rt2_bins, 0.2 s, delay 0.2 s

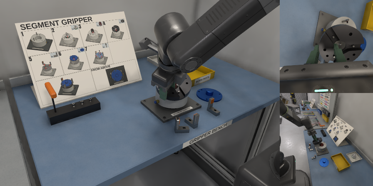R 418 176 111, 33 -27 -90, 28 -89 37, 37. Base. Camera -38 579 459, 72 -48 -51, -55 -84 1

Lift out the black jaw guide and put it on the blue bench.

0 132 139 136 149 139 95 192 128 128 128
